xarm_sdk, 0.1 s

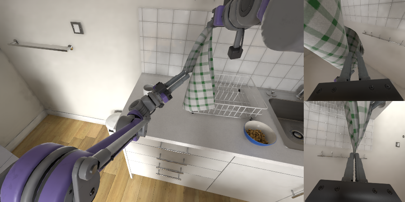R 566 -57 563, 89 19 -41, -21 98 0, 4. L 573 0 362, 61 -67 42, 72 69 6, 14. Camera 37 18 707, 71 16 -69, 22 -98 0
right.set_servo_cartesian([566.0, -56.9, 563.3, 179.4, 66.1, -168.6])
right.set_gripper_position(45)
left.set_servo_cartesian([573.0, -0.4, 361.7, 8.6, 64.8, -38.4])
left.set_gripper_position(152)

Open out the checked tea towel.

right.set_servo_cartesian([566.0, -56.8, 563.4, 179.4, 66.1, -168.5])
right.set_gripper_position(64)
left.set_servo_cartesian([578.3, -5.4, 364.7, 8.7, 64.9, -38.3])
